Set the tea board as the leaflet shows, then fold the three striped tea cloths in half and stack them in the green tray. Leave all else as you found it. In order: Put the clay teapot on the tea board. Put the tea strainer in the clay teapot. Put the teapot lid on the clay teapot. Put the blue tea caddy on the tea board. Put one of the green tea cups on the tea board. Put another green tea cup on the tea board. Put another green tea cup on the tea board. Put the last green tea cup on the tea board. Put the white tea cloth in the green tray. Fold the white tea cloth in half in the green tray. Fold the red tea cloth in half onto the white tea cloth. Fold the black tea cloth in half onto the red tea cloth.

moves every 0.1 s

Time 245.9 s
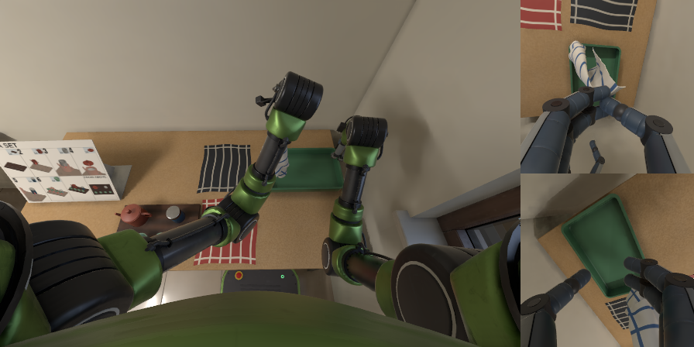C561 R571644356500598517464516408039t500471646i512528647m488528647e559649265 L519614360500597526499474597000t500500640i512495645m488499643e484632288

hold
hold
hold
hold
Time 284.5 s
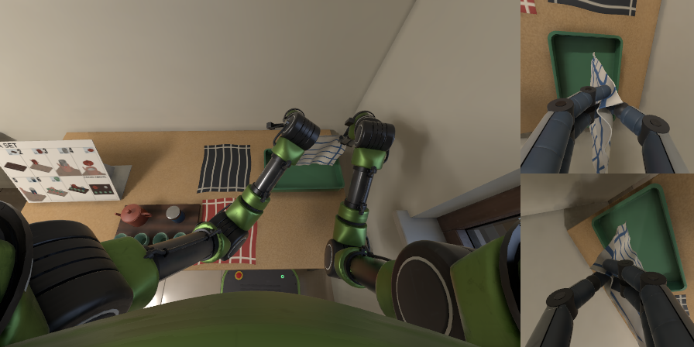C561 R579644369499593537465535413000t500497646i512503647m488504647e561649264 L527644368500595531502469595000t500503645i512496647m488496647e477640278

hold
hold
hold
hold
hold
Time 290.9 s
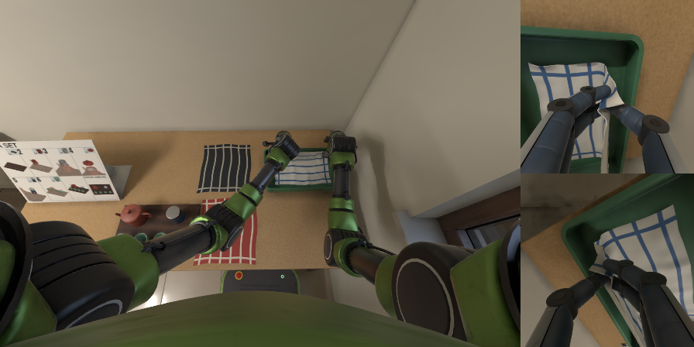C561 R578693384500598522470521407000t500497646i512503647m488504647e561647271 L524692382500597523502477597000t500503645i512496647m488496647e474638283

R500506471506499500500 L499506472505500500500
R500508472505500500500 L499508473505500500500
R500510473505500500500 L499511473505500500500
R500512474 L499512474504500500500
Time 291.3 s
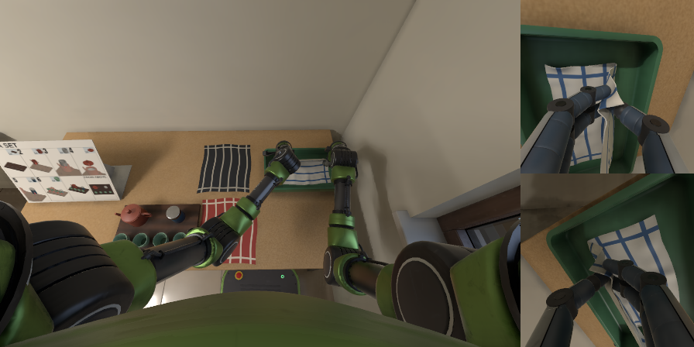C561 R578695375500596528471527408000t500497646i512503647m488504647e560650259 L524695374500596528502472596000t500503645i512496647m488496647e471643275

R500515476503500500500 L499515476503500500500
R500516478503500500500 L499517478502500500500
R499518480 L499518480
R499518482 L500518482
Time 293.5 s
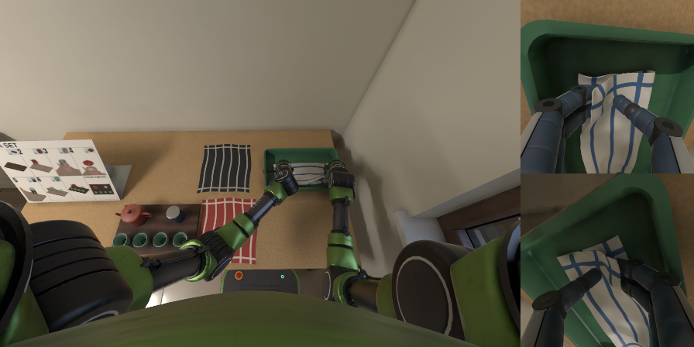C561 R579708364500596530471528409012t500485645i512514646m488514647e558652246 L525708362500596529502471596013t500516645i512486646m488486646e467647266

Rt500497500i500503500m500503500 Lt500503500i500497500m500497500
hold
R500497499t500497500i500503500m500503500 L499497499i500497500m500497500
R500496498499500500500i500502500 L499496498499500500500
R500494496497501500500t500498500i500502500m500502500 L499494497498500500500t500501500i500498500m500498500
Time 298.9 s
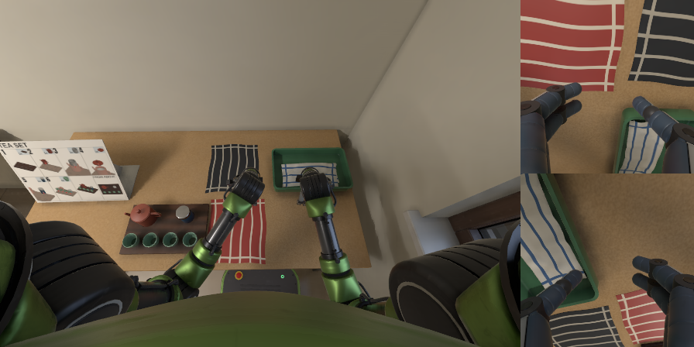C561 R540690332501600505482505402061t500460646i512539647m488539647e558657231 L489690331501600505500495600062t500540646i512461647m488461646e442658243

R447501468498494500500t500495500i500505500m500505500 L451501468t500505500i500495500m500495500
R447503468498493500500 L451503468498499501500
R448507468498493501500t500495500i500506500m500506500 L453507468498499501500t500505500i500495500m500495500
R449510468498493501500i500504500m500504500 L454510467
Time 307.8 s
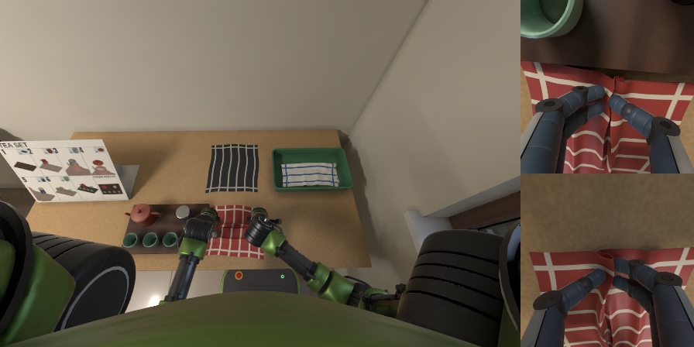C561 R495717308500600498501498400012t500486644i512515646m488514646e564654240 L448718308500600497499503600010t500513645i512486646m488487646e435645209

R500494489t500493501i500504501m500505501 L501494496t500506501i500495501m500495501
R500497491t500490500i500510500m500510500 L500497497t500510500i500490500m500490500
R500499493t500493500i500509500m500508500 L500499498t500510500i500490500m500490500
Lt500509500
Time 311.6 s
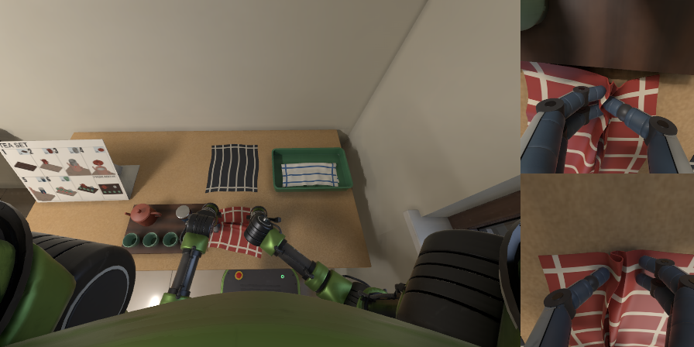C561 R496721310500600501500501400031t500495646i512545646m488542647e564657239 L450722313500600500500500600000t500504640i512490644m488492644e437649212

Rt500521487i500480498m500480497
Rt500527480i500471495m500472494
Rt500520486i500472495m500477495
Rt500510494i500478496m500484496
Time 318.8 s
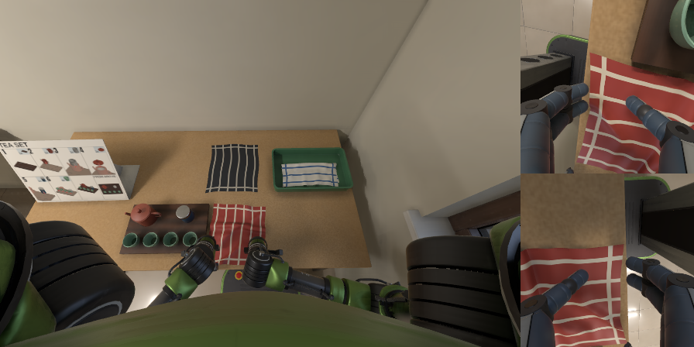C561 R494711281500600493501493400047t500467645i512531647m488532647e577652242 L451711282500600492490508599047t500533646i512469647m488469647e407631199

R502498541504500500500t500491500i500510500m500509500 L494497537504505500500t500510500i500490500m500490500
R502498535504500499500t500494500i500506500m500505500 L495498532504504500500t500505500i500494500m500494500
R501498527t500493500i500507500m500506500 L496498525503503500500t500507500i500493500m500493500
R501498518503500500500 L497499516502502500500
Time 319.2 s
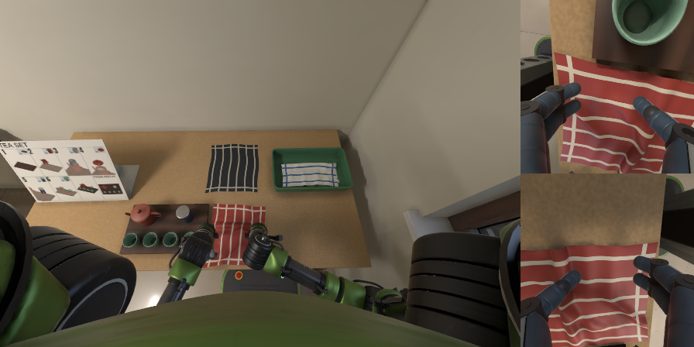C561 R495710293500600496501496400064t500459645i512540647m488540647e572653240 L449711292500600496494504600064t500541646i512460647m488460647e423635197

L499499509
hold
hold
L500500500
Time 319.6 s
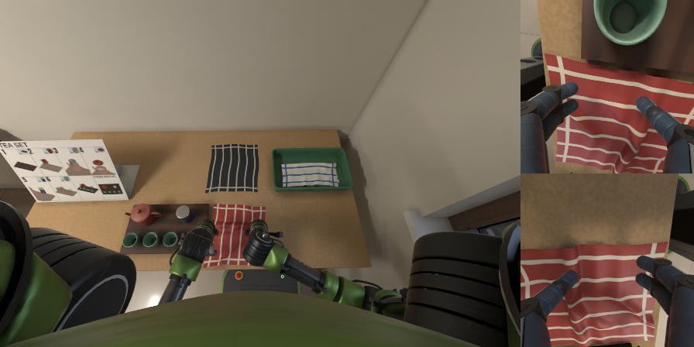C561 R495710295500600498501498400069t500456645i512543647m488542647e572653240 L449710295500600497495503600070t500544646i512457647m488457647e426637198

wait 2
R500502505m500501500 L501502506501501500500t500503500i500497500m500496500
R499504510t500499500i500501500m500502500 L501504512t500504500i500495500m500495500
R499507518 L502506521501502500500t500508500i500492500m500492500
R498509521 L502508526501503500500t500504500i500496500m500496500
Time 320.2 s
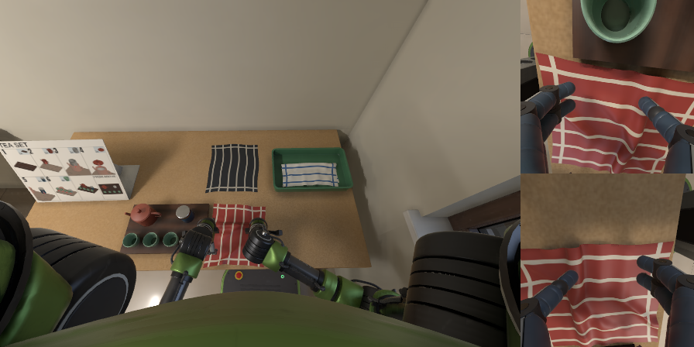C561 R495711298500600498501498400071t500456645i512543647m488543647e570653240 L449711298500600498496502600079t500548646i512453647m488453647e428638200

R499511520501500500500t500499500 L502510524t500506500i500494500m500494500
R499513514 L501512518
R500513508 L501514510
R500513503 L500514504
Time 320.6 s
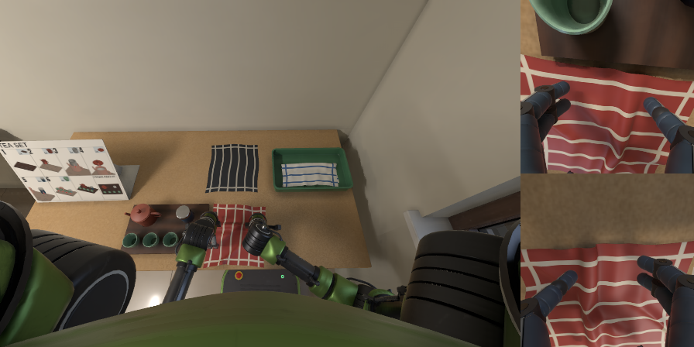C561 R497718298500600498502498400072t500455645i512544647m488544647e570656236 L452718299500600498498502600089t500554646i512448647m488447647e435645200

R500512501 L500512501
R500510500 L500509500
R500507500 L500507499
R500505499t500503500i500498500m500498500 L500505499t500498500i500504500m500503500
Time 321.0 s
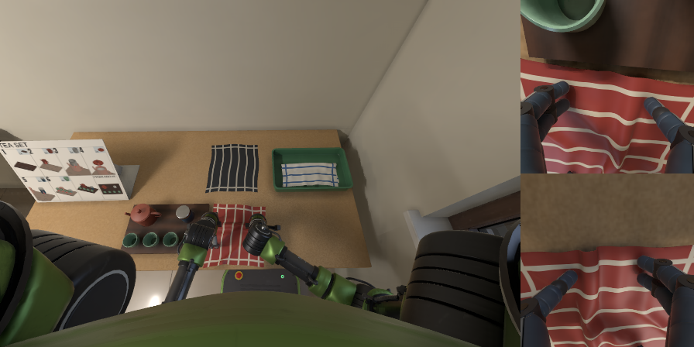C561 R494719303500600498501498400072t500455645i512544647m488544647e567654240 L450719305500600498499502600090t500554646i512447647m488447647e432643206

R500502498t500506500i500496500m500496500 L500503498t500497500m500504500
R501501496t500503500i500497500m500497500 L500501496i500504500
R501501495t500507500i500495500m500495500 L501501494t500496500i500505500m500504500
R501501495t500520497i500485498m500485498 L501501493t500492500m500504500
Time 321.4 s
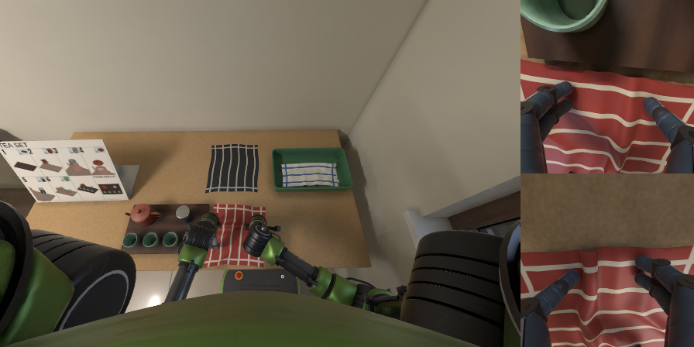C561 R496721301500600499500499400066t500458645i512541647m488540647e568656238 L451721302500600499499501600085t500553646i512452647m488451647e432645204

R501501495t500532492i500476495m500476495 L501501493t500490500i500505500m500504500
R500501494499500500500t500534489i500473494m500474494 L500501493t500489500i500505500m500508500
R500500495t500523492i500478495m500479495 L500501493499500500500t500490500i500505500m500504500
R500499495t500484507i500509504m500510504 L500501493i500505500m500508500
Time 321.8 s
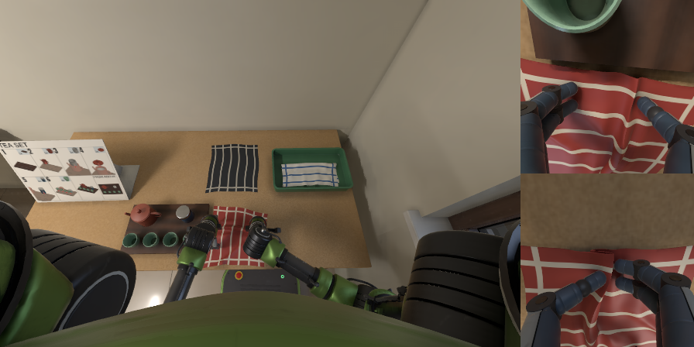C561 R494719301500600498501498400004t500493636i512514642m488514642e568653240 L450719302500600499499501600070t500545646i512458647m488457647e431641204

R500499495m500516505 L500501492t500495500i500505500m500505500
R500500495t500482507i500512504m500512504 L500501492t500492500i500509500m500508500
R500500495t500493502i500504501m500503501 L500501492t500489500i500505500m500505500
R500501495499500500500t500499501i500497500m500497500 L500501493498500500500t500488500i500508500m500508500
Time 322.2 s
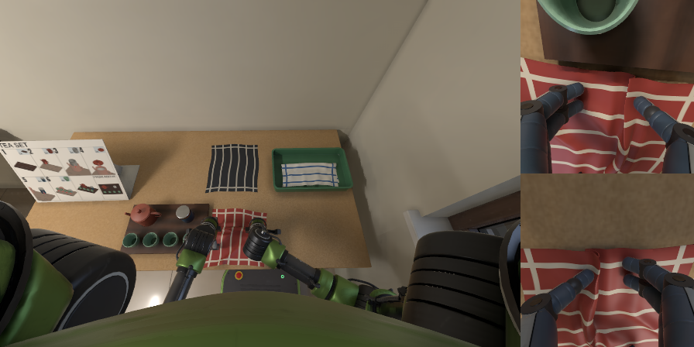C561 R496721297500600498500498400034t500475645i512526646m488526647e570656237 L451721299500600499499501600058t500540646i512465647m488465647e430643201

R500501495t500507499i500494499m500494499 L500502493t500496500i500505500m500505500
R501502495t500518494i500487496m500488496 L500502493t500503500i500508500m500509500
R501502495t500528488i500480493m500480493 L500502492i500505500m500506500
R501501495499500499500t500498501i500500501m500500501 L500502492i500508500m500506500
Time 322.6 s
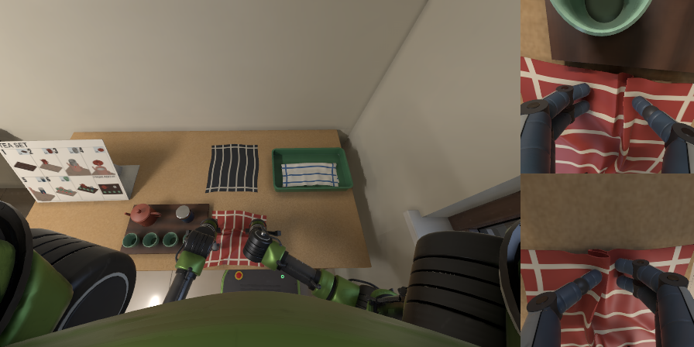C561 R494719298500600497501497400007t500490640i512514643m488515643e569653240 L450719299500600498499502600051t500540646i512472647m488473647e429640202

R500500495499500500500t500490505 L500502492498500500500i500505500m500506500
R500500495498500500500t500497504i500501502m500501502 L500502492t500500499i500508500m500506500
R500501495t500516494i500487496m500487496 L500502492t500500499i500505500m500506500
R500501495t500527486i500479491m500478491 L500503492498500500500i500508500m500506500
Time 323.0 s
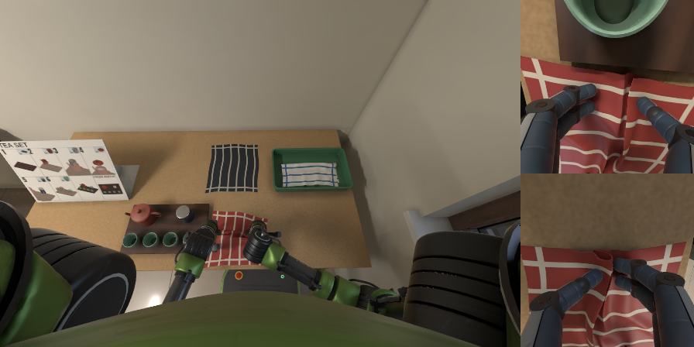C561 R494719297500600496501496400006t500489642i512513644m488513644e570653240 L450719297500600498499502600048t500545645i512480647m488479647e428639201

R500501494t500523487i500481492m500481492 L501503493t500499501i500505500m500506500
R500501495t500517490i500484493 L500503493t500499501i500505500m500506500
R500501496t500517491m500486494 L500503493t500499501i500505500m500506500
R501501497 L500504494t500499500i500505500m500506500
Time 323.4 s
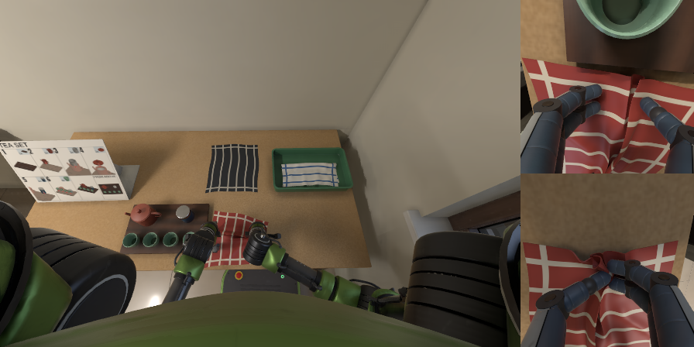C561 R496722293500600496500496400000t500495640i512508643m488508643e571655237 L451721294500600498500502600047t500550645i512486647m488486647e428640198

R501500498m500485493 Lt500499500i500505500m500506500
Rt500518490i500484493 Lt500499500i500505500m500506499
Li500505500m500506500
Rm500484493 Lt500499501i500506500m500501500
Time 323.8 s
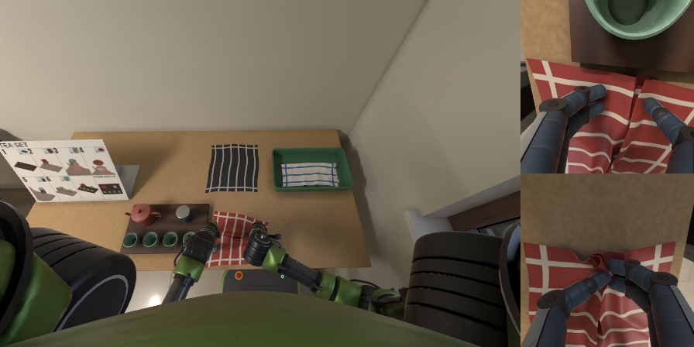C561 R496722293500600496500496400000t500496640i512508644m488508643e572655238 L451721293500600497500503600045t500552645i512491647m488491647e427640198

Ri500483492
Rt500519489 Li500502499m500502499
Rm500484492 L500504500t500485499i500510495m500511495
Lt500471497i500519490m500519491
Lt500463493i500522487m500522487
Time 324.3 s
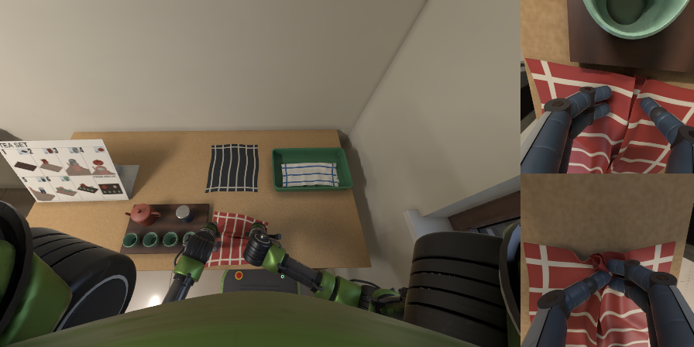C561 R494720295500600496501496400000t500496641i512508644m488507644e570653240 L450719295500600498499502600028t500545645i512500643m488500643e426638200

Lt500466493i500519491m500519491
Lt500506502i500490508m500490508
Lt500502503i500486509m500486509
Lt500488499i500496503m500496503
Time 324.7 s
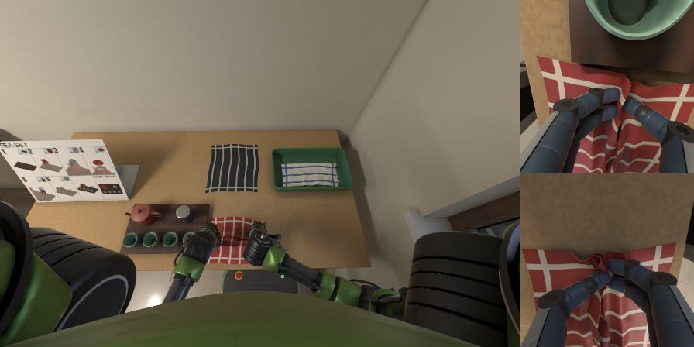C561 R494720295500600496501496400000t500496641i512508644m488507644e571653240 L450719294500600497499503600007t500527644i512503644m488503644e426638200

Lt500475492i500512492m500512492
Lt500471487i500519488m500519488
Lt500503502i500495503m500495503
L500501498499500500500t500493499i500503499m500503499
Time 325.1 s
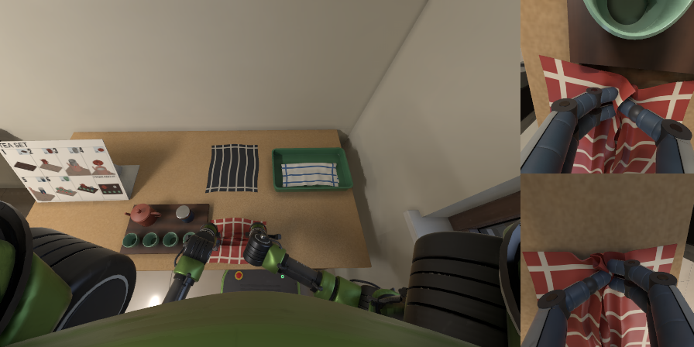C561 R494720295500600495501495400000t500496641i512508644m488507644e571653240 L450720294500600497499503600000t500519642i512504643m488505643e426638199

Lt500482493i500512494m500511494
Lt500475488i500518489m500517489
Lt500475488m500517490
hold
R500500500 L500500499
R500496500 L500497499
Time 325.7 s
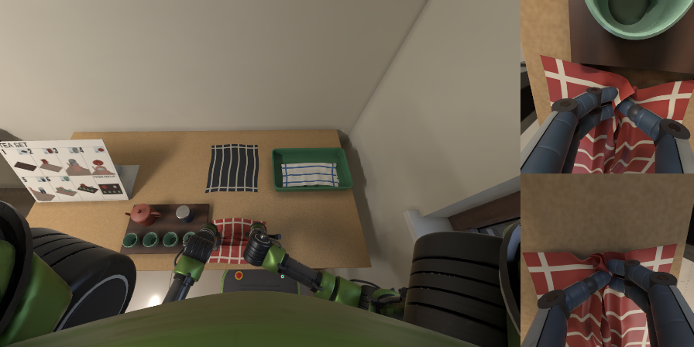C561 R494720295500600495501495400000t500496641i512508644m488507644e571653240 L450720294500600496499504600000t500517643i512504643m488505643e427638200

R500491501501500500500 L501492499500500500500
R500483502 L501484500i500517490
R500476503502500500500 L501475501501500500500
R501467504 L501467501502500500500
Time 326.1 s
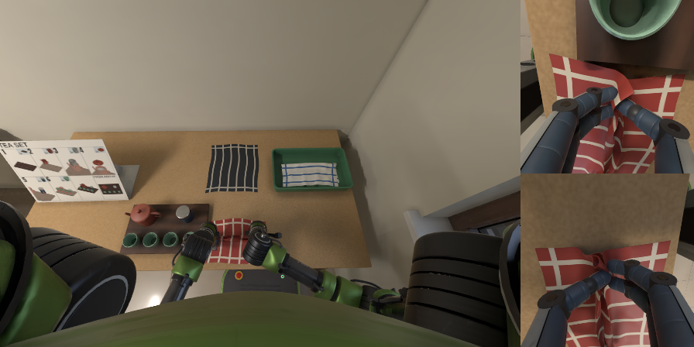C561 R494714295500600497501497400000t500496641i512508644m488507644e571653240 L450714294500600497499503600000t500517643i512504644m488505643e426637199

R502460505502500500500 L501460502502500500500
R504454507502500500500 L504454504503500500500
R508452510503500500500 L508452507503500500500
R514453515503501500500 L514453511503500500500
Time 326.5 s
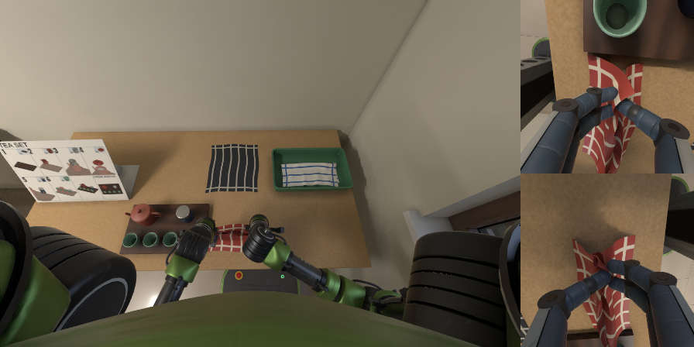C561 R496700298500600499501499400000t500496641i512508644m488507644e571653239 L451700296500600500499500600000t500517643i512504644m488505643e423635197

R520456519504502500500 L520456516503500500500
R526461523504503499500 L526460521503500500500
R530465526504503499500 L530465525504500500500
R534470528504503499500 L533469528504500500500
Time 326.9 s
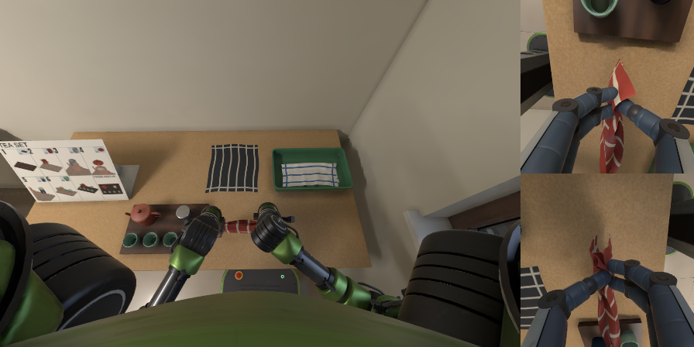C561 R504687306500600503498503400000t500496641i512508644m488507644e571652236 L459687303500600504499496600000t500517643i512504644m488505643e418640206

R536473530504503500500 L535473530504500500500
R537478531504503500500 L537478532503500500500
R538482533504504499500 L538482533503500500500
R538488534504504499500 L539488535503500500500
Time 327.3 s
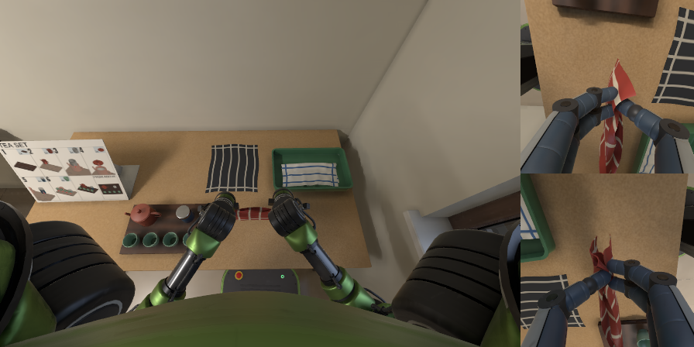C561 R516680316500600507494507400000t500496641i512508644m488507644e568652232 L471680313500600508499492600000t500517643i512504644m488505643e421648222

R539492536504504499500 L539492536503500500500
R539495536504505499500 L539495536503501500500
R539497537504505498500 L539496536503501499500
R538498536504505498500 L539497536503501499500
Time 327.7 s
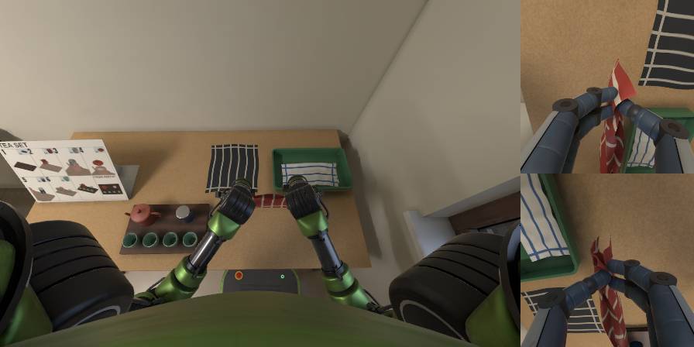C561 R531681323501599511490511401000t500496641i512508644m488507644e565655226 L486681320500599511499489599000t500517643i512504644m488505643e433656232

R539498537504505498500 L538497537503500499500
R539498536504505499500 L538497537503500500500
R539497537504505499500 L538497536504500500500
R539497536504504499500 L539497536
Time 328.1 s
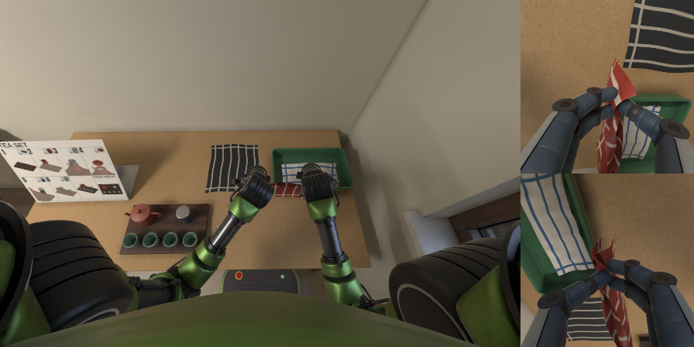C561 R543680336503599514485515402000t500496641i512508644m488507644e559657230 L498680332500599514499486599000t500517643i512504644m488505643e443658245

R538497536504504499500 L539497536504501499500
R538497536504505499500 L539497536503501499500
R538497536504505499500 L538498536504501499500
R538497536504505498500 L537497537504500499500
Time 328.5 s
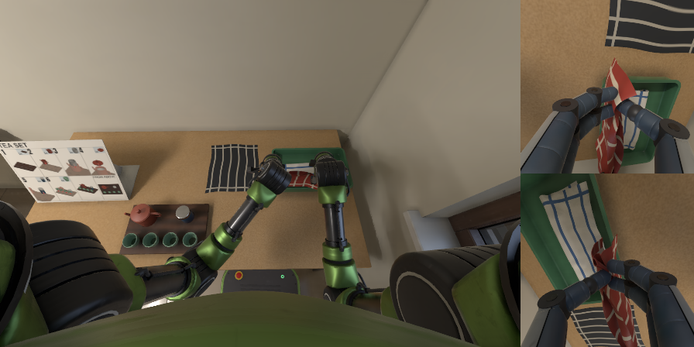C561 R555680348504598518480518404000t500496641i512508644m488507644e555658239 L510680344501598517500483598000t500517642i512504644m488505643e454657256

R537497537504505498500 L536498537504500499500
R536498538503505498500 L535497538503500499500
R534498540504504498500 L534498540504501499500
R531498542504504498500 L531498542
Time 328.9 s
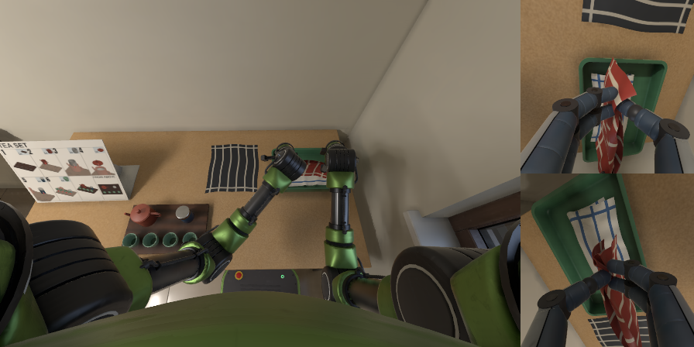C561 R567679361507598521476522405000t500496641i512508644m488507644e555658249 L522679357501598521500479598000t500517642i512504644m488505643e463654267

R529498543504503498500 L528498543504500498500
R526499542504503498500 L526498542504500498500
R524499540504503498500 L523499541504500498500
R521499536504503498500 L520499537504500498500
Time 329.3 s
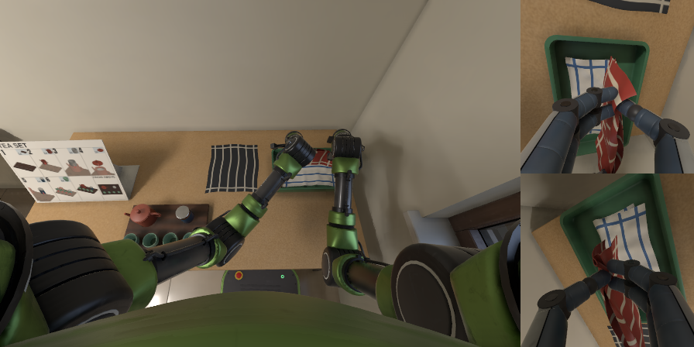C561 R575679374509597524473526407000t500496641i512508644m488507644e556656261 L531679371503597524500476597000t500517642i512504644m488505643e472648276

R518498532 L517499532
R515498527503502498500 L514499526503501498500
R512498522 L511499522
R509499516502501499500 L508499516
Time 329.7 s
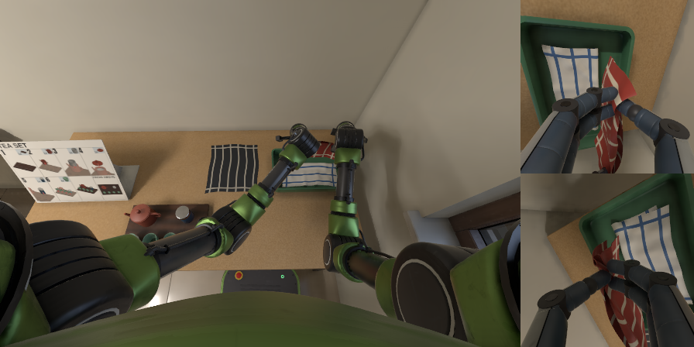C561 R580679383511596527472529409000t500496641i512508644m488507644e558654269 L535679380504596526500473596000t500517642i512504644m488505643e476644283

R506499511 L505499511501500499500
hold
L500499502
hold
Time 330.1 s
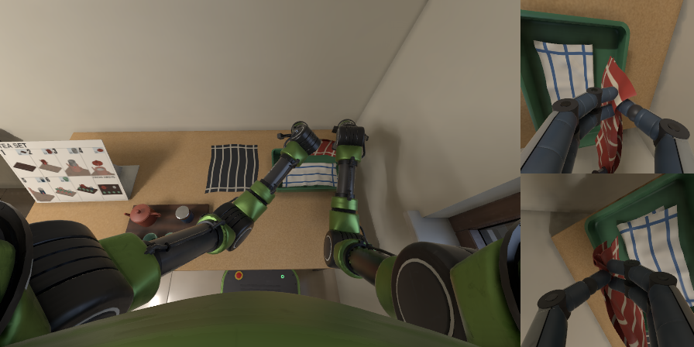C561 R581679386511596527471529409000t500496641i512508644m488507644e558654271 L537679382505596527500473596000t500517642i512504644m488505643e478642285

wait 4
R499499498 L498499498
R498498498
hold
L498499499
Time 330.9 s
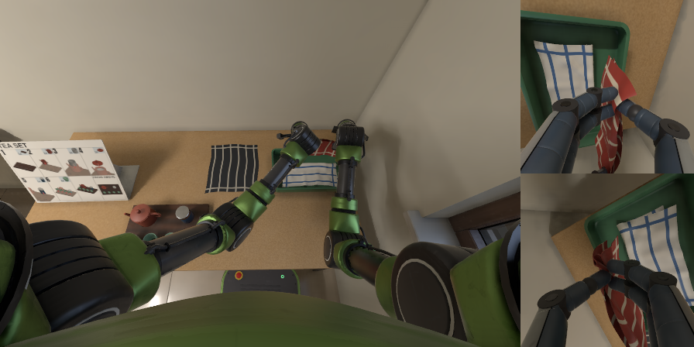C561 R581679386511596527471530409000t500496641i512508644m488507644e558654271 L536679382505596527500473596000t500517642i512504644m488505643e478642285

hold
hold
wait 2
R500499502 L499499501
R500499505 L499499504501500500500
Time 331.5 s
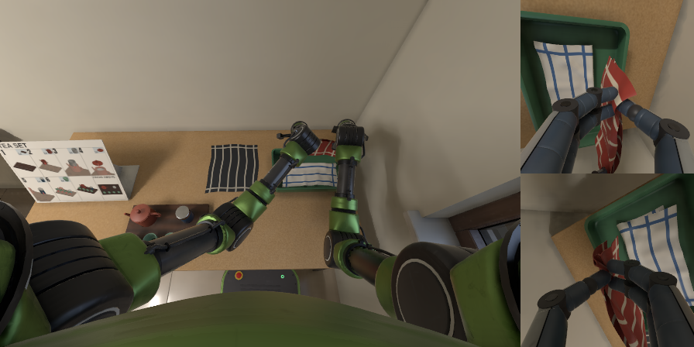C561 R581679386511596527471530409000t500496641i512508644m488507644e558654271 L536679383505596527500473596000t500517642i512504644m488505643e478642285

R499500509501500499500 L499499509
R499500513 L498500513
R499500518 L499500519501500500500
R499500523501500499500 L499500523
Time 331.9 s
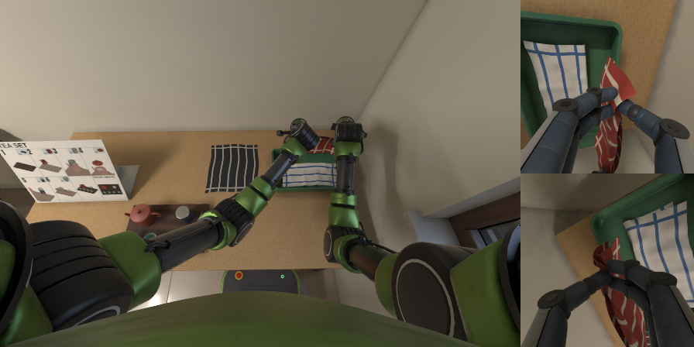C561 R581679391512595528472530409000t500496641i512508644m488507644e558653275 L536680387505596528500472596000t500517642i512504644m488505643e479641288

R499500527 L499500527502500500500
R499501529502500499500 L498500529
R499500530 L498501530
R499501530502500499500 L498501530502500500500
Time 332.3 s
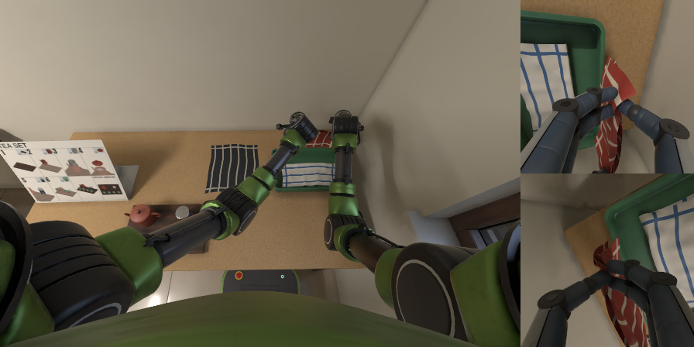C561 R581680400513595529472532409000t500496641i512508644m488507644e559650282 L536680397505596529500471596000t500517642i512504644m488505643e481636294

R499504529502499499500 L498504529
R498510527502499499500 L498510527503500500500
R498518520503498499500m500483492 L499518520
R499524512503498499500 L499524512503500500500
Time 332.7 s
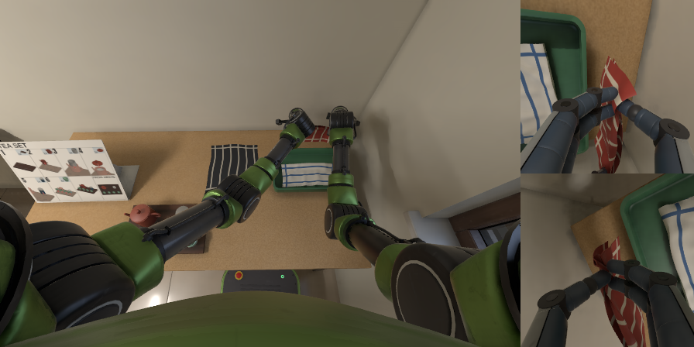C561 R581684409513594531473534410000t500496641i512508644m488507644e559646289 L536684406504595531501469595000t500517642i512504644m488505643e483630300

R500527502504497499500 L499527501504500499500
R500528493504498499500 L498528492504500499500
R499525484504499499500i500482492 L499526484504500499500
R499522478504499499500 L499523478504500500500
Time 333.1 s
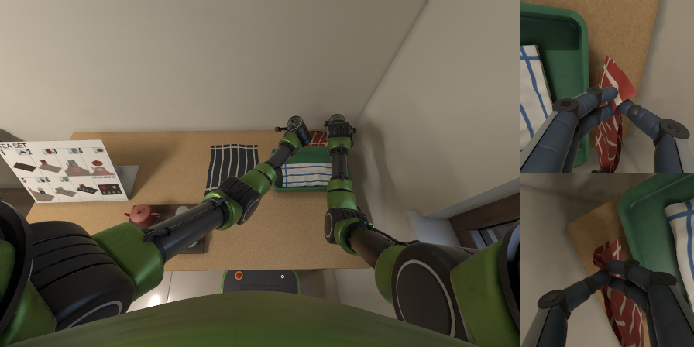C561 R581693407513593535476537411000t500495641i512508644m488507644e559648286 L536693404505594535500465594000t500517642i512504644m488505643e483630299

R499520474504500500500t500520488 L499520474504500500500
R500518473i500482491 L499518472504500500500
R500517472503500500500 L499517472
R500516472503500500500 L499516472503499500500
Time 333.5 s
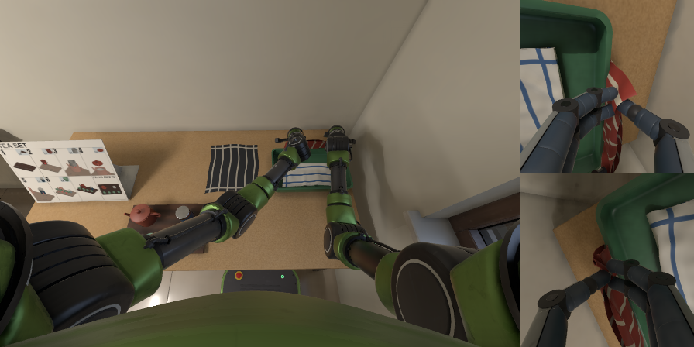C561 R581699399513591539476541412000t500495641i512508644m488507644e559652277 L536699396505592539500461592000t500517642i512504644m488505643e481637292

R499516471503500500500 L499515471503500500500
R500514470503500500500 L499515470503500500500
R500513469503500500500 L499513469503500500500
R500512469 L499513469
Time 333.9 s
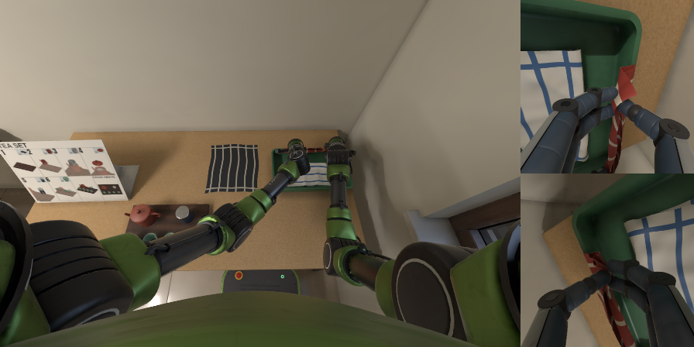C561 R581704390513590542476544413000t500495641i512508644m488507644e558655267 L536704386505591542500458591000t500517642i512504644m488505643e478643284

R499512469502500500500 L498512469503500500500
R499512470502500500500 L499512469
R499511470 L499511470
R500511472 L499511472
